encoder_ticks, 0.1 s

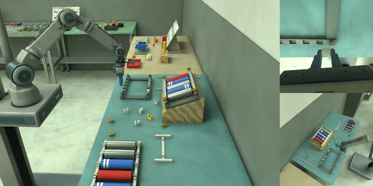R joints -48 48 -18 89 19 47 17, 525 336 955, 0 0 -100, 9 -100 0, 23. Torso joints 613. Base. Camera 782 -1127 1637, -8 89 -46, 100 8 -3
1500,2590,1838,3058,2259,2582,2243,23,613,0,0,2048

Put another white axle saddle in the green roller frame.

1484,2640,1832,3011,2281,2577,2315,13,613,0,0,2048
